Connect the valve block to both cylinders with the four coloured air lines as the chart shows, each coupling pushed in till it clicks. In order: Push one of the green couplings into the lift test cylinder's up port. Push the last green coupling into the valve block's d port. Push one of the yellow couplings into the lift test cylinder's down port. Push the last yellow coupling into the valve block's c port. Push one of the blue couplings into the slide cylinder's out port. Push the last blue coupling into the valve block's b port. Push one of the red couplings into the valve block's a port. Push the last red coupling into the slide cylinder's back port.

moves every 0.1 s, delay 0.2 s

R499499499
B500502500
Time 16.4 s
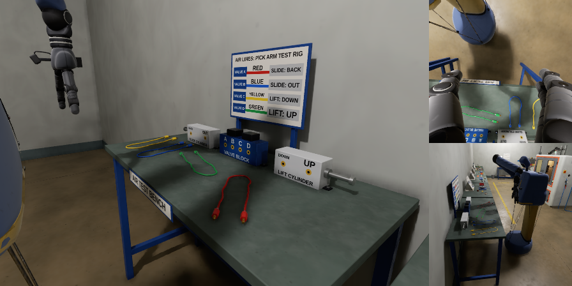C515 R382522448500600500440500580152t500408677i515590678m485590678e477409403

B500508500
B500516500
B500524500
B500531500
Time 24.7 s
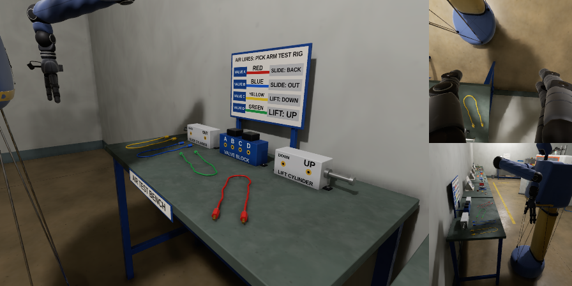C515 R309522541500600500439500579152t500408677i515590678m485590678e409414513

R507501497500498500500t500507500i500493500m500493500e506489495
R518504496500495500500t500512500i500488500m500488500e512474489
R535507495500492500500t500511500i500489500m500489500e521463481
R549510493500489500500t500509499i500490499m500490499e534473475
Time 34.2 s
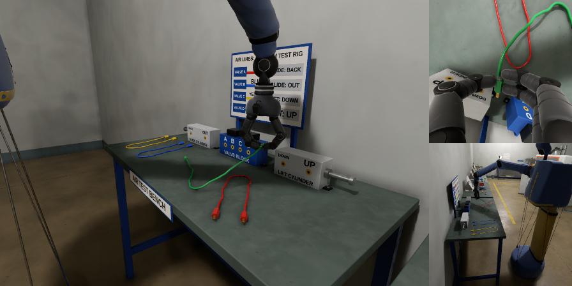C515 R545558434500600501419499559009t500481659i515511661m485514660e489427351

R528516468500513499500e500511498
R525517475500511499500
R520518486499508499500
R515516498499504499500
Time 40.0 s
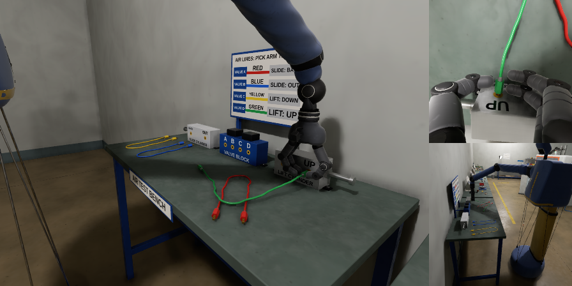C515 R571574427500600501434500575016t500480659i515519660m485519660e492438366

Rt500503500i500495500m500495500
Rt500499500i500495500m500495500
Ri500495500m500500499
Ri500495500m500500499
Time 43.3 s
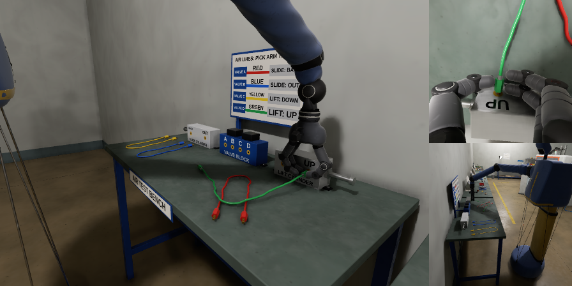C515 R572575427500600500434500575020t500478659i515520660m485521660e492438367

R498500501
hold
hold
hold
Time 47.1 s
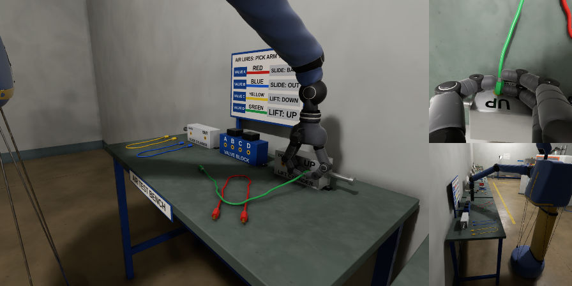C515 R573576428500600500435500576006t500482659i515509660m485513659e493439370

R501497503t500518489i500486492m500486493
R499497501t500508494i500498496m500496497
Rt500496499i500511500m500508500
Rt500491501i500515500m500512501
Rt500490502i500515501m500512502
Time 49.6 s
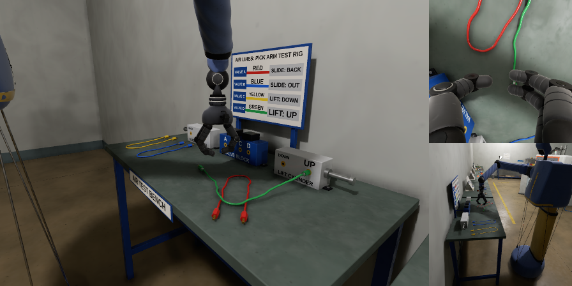C515 R498567461500600500408500461029t500474659i515525660m485526660e492427369

R488524505501495500500
R496520501
R498513500
R499505500
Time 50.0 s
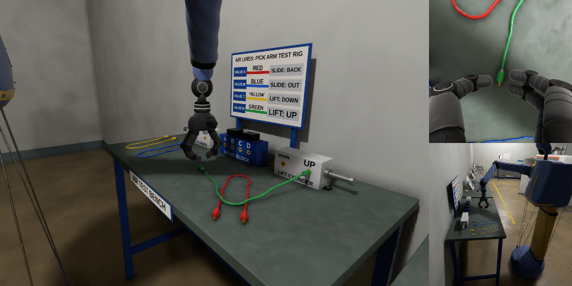C515 R489576466500600500415500447029t500474659i515525660m485526660e493432375

R499500500500500500500
hold
hold
hold
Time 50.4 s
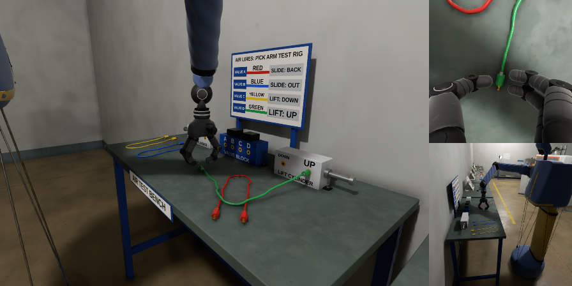C515 R489579466499600500415500447029t500474659i515525660m485526660e493433375

hold
hold
R499499500
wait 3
R498501500
R498505501
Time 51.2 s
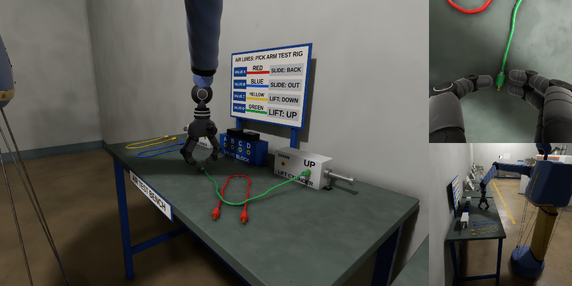C515 R490579466499600501415500447029t500474659i515525660m485526660e493433375

R498509501500501500500
R497511500
R497510500
R498506501
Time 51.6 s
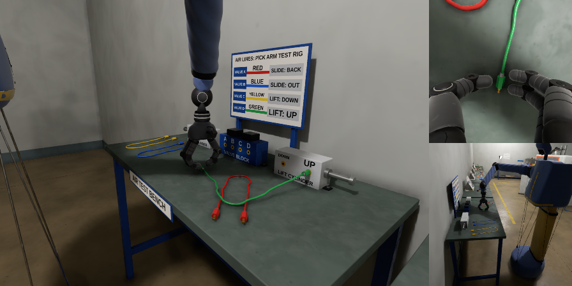C515 R489584466499600500415500448029t500474659i515525660m485526660e493436376

R499502501
hold
hold
hold
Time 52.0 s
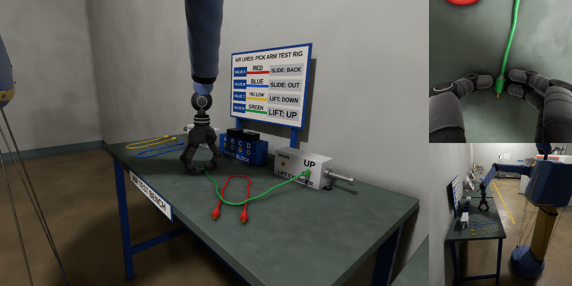C515 R489585466499600501415500448029t500474659i515525660m485526660e493437377

Rt500504500i500496501m500495500
R498499500
Rt500504500i500495500m500495500
Rt500503500i500495500m500495500
Rt500503500i500495500m500495500
Rt500503500i500495500m500495500
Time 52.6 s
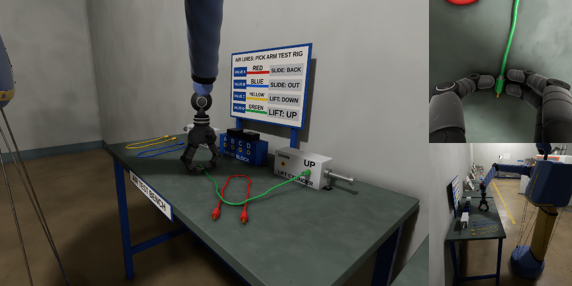C515 R489585466499600501415500448020t500478659i515520660m485520660e493437377

Rt500503500i500495500m500495500
Rt500504500i500495500m500495500
Rt500499500i500495500m500499500
Ri500494499m500500499
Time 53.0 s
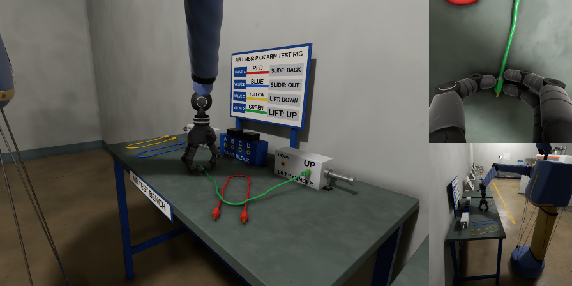C515 R489585466499600501415500448010t500481659i515514661m485515661e493437377

Rt500501499i500499499m500498499
Rt500505498i500498498m500496498
hold
Rm500497499
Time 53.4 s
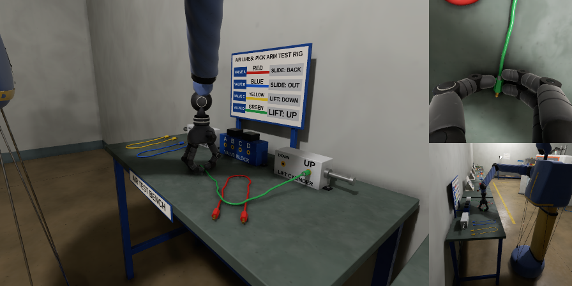C515 R489585466499600501415500448010t500480659i515512660m485514660e493437377

hold
Rt500504498
hold
hold
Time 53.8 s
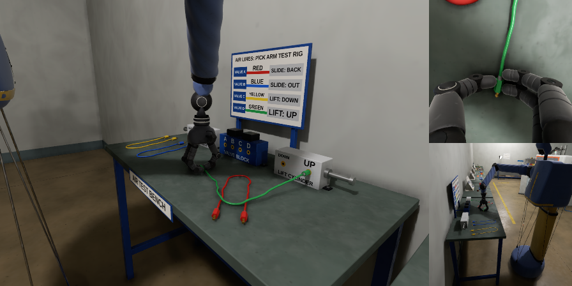C515 R489585466499600501415500448009t500481659i515512660m485514660e493437377

hold
hold
hold
R499496500
R499493500
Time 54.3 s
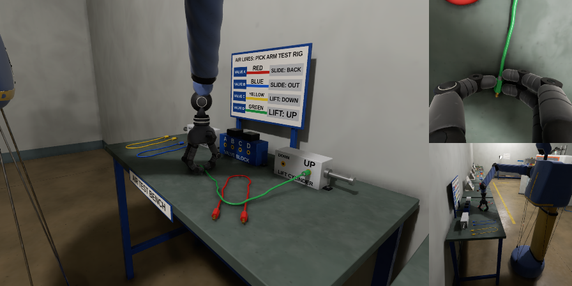C515 R489585466499600501415500448009t500481659i515512660m485514660e493437377

R499487501500501500500
R500480501500503500500
R504470501500507500500e499485495
R508464502500512500500e499481493
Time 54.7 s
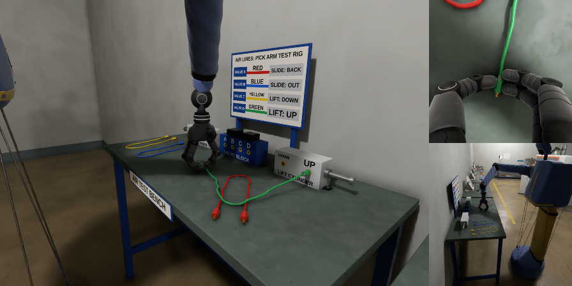C515 R489580467499600501414500450009t500481659i515512660m485514660e493435375

R512461503500519500500
R515465504499525500500
R520475505499530500500
R523486505499534500500
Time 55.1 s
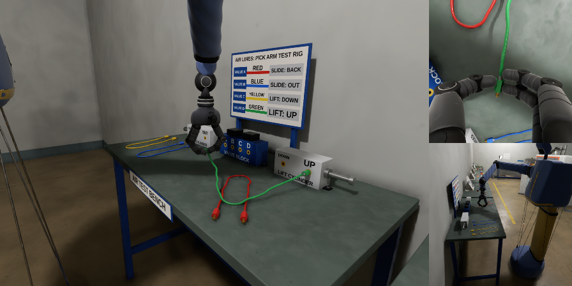C515 R496563468500600501402500481009t500481659i515512660m485514660e493427372

R524494505499536500500e501505504
R524498506500537500500e501506506
R524500507500537500500e501511508
R523503506500536499500e501513509
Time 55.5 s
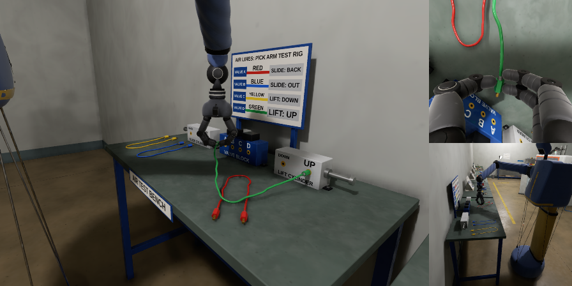C515 R508562471499600501407499537009t500481659i515512660m485514660e493429373

R522508506500532499500e501514511
R521512506500526500500
R517516507500517500500
R514516508500509499500
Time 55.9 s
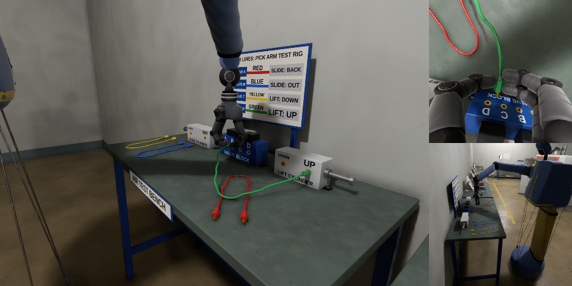C515 R518566473499600501432499574009t500481659i515512660m485514660e493434377

R511512508
R509506508
R506502506
R504500504
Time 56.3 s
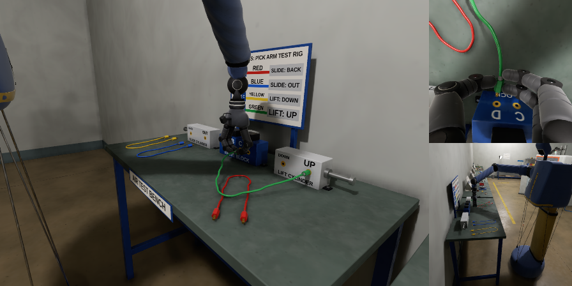C515 R523572476500600500436499577009t500481659i515512660m485514660e494438383

hold
hold
hold
hold
R501499503
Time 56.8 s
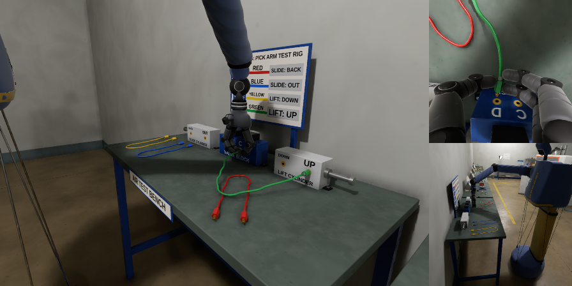C515 R524572477500600501436500577009t500481659i515512660m485514660e494439384

R504501505
R505501506500499499500
R505501505
R503501504
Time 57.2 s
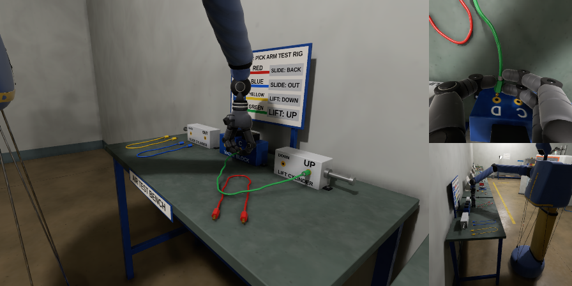C515 R526573479500600501435500576009t500481659i515512660m485514660e494439386

R503501503
R503500503
R502501503
R501500503
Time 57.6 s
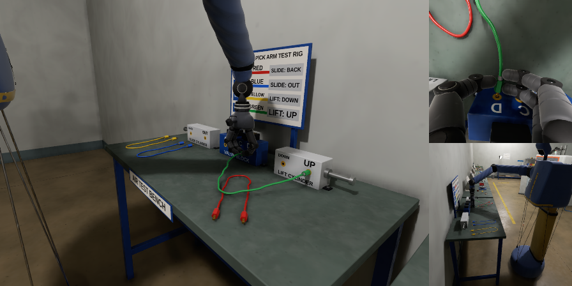C515 R529574481501600501435500576009t500481659i515512660m485514660e494440388

R502498502
R502498502e500501507
R502498502e500499508
R501498502e500501506
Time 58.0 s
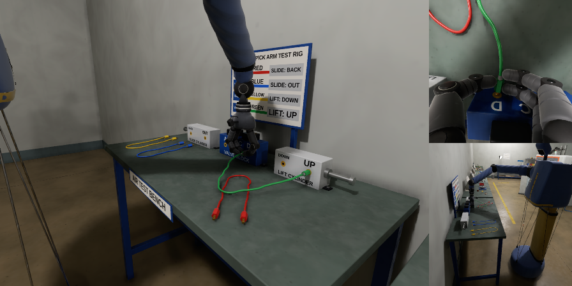C515 R530575482501600501435500576009t500481659i515512660m485514660e494440390

hold
R499499501t500503499i500498499m500497499
Rt500504499m500496499
Ri500497499
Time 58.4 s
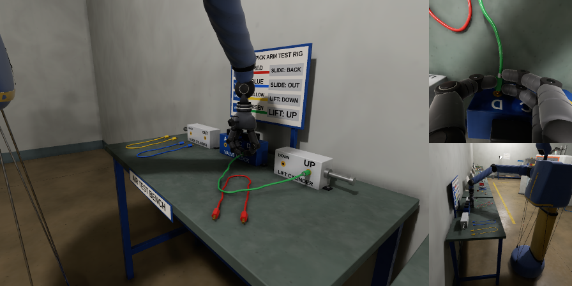C515 R530574482501600501435500576007t500483658i515511660m485513660e494440391

Rt500505498i500496498m500495498
hold
R500498501
R500498502t500506497i500495498m500494498
R501497503
R502497503t500508496i500494497m500493497
R502497503
R501497503
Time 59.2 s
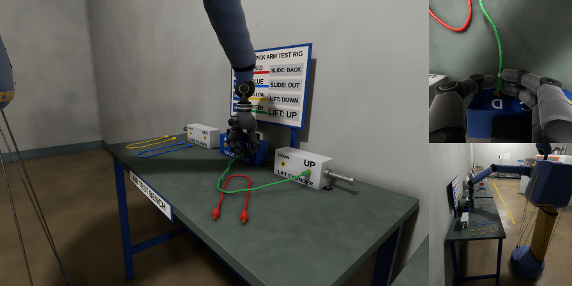C515 R531574482501600501435500576006t500483659i515511660m485512660e494440391

Rt500509495i500493496m500492496
hold
hold
Rt500505497i500496498m500496498
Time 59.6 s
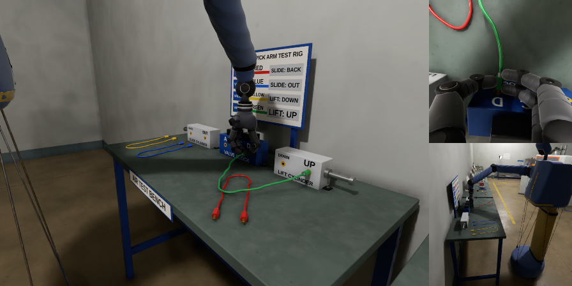C515 R531574483501600501435500576006t500483659i515511660m485512660e494440391

Rt500500499i500500501m500500501
R499498501t500498500i500502500m500502500
Rt500497500i500503500m500503500
R498501499t500496500i500505500m500504500
R496502498t500494500i500508500m500507500
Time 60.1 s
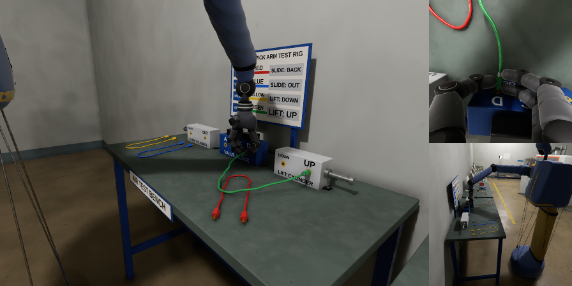C515 R531574483501600501435500576009t500481659i515512660m485514661e494440391

R495502497500500501500t500495500
R496502498t500499500
R497501499t500502500
hold
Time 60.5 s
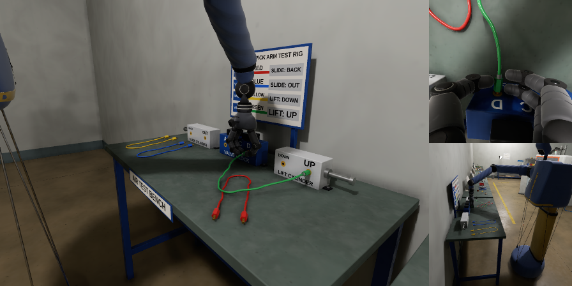C515 R530575482500600501435499576021t500476659i515519660m485520661e494441391

hold
Rt500501500i500495500m500495500
hold
Ri500495500m500494500
Ri500495500m500494500
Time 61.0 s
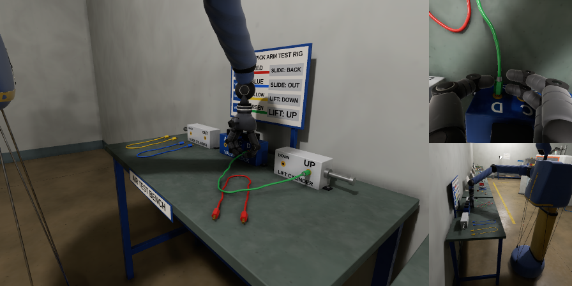C515 R530576482500600501435499576018t500477659i515518660m485518661e494441391

Ri500495500m500494500
Ri500495500m500499499
Ri500495500
Rt500505498i500498499m500495498
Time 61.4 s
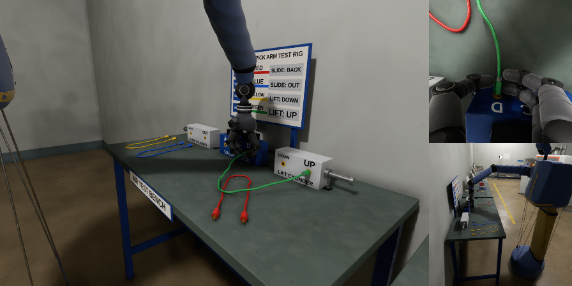C515 R530576482500600501435499576012t500477659i515511660m485513661e494441391

Rt500513494i500493495m500488495
Rt500519489i500488491m500483491
Rt500521488i500486491m500481490
Ri500486492
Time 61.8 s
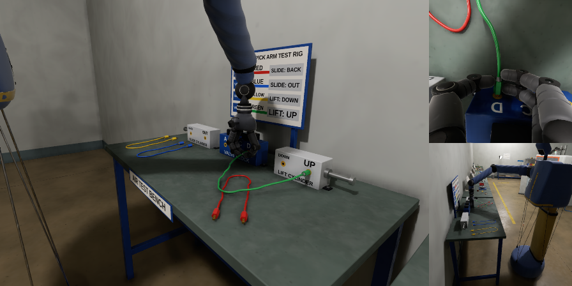C515 R530576482500600501435499576008t500480658i515509659m485513661e494441391

hold
Rt500518490
Rt500515492i500489494m500485492
Rt500514493i500490495
Rt500514492
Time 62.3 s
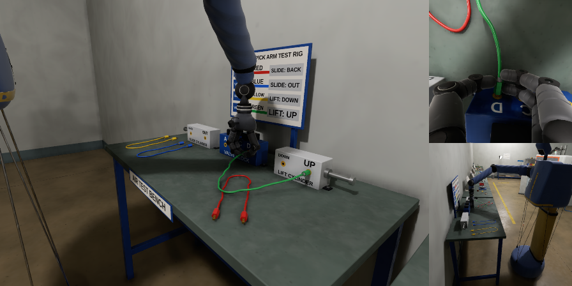C515 R530576482500600501435499576007t500481658i515509659m485513661e494441391

hold
Rt500516491i500488493m500483491
Rt500518489i500486492m500482490
Rt500520488i500485491m500480489
hold
R501498501
R502497503
R504497505
R505497506
R506497506
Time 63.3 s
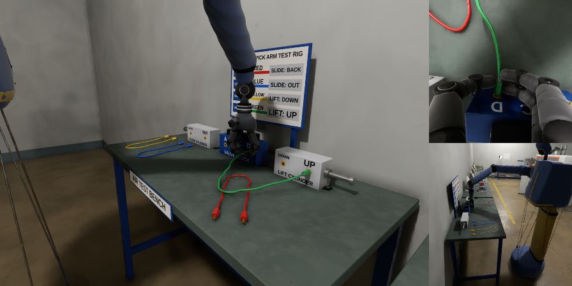C515 R530576482500600501435499576007t500481658i515508659m485513661e493441392

R507497506
hold
hold
hold
